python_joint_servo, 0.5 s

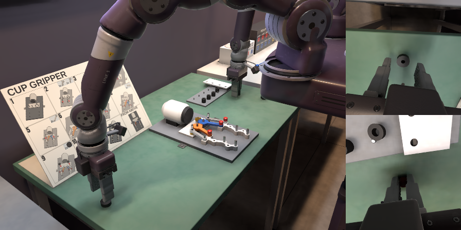R joints 16 54 36 82 -1 8 -15, 410 -287 16, 0 0 -100, 0 -100 0, 14. L joints 46 60 25 69 0 27 36, 375 514 55, 0 0 -100, 99 -14 0, 44. Torso joints 921. Base. Camera -127 858 571, 54 -69 -47, -79 -61 -2
right.servo_j([0.276, 0.943, 0.627, 1.424, -0.011, 0.142, -0.262])
right.gripper.move(0.014)
left.servo_j([0.803, 1.041, 0.435, 1.198, -0.001, 0.472, 0.627])
left.gripper.move(0.044)
torso.move(0.921)
base.move(0.000, 0.000, 0.000)

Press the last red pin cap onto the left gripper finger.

right.servo_j([0.269, 0.891, 0.631, 1.464, -0.014, 0.151, -0.253])
right.gripper.move(0.000)
left.servo_j([0.804, 1.041, 0.435, 1.198, 0.000, 0.472, 0.626])
